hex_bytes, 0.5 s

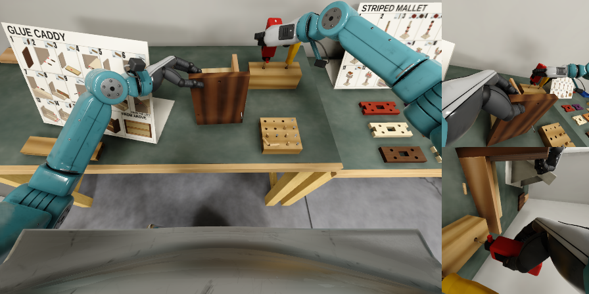R 159 388 590, 0 64 76, -100 1 -1, 35, tips 14 20 124, 16 70 125, 3 70 125. L -57 372 402, 90 44 -2, 0 -4 -100, 11, tips 15 -33 124, 20 -59 125, 4 -60 125. Base. Head 0 62. Camera 1365, 0 88 47, 100 0 0

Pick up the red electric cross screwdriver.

71780073B800800800CA27F38077F7800800800800800800800800800800800800FFF800800800800800800800800800800800800800800
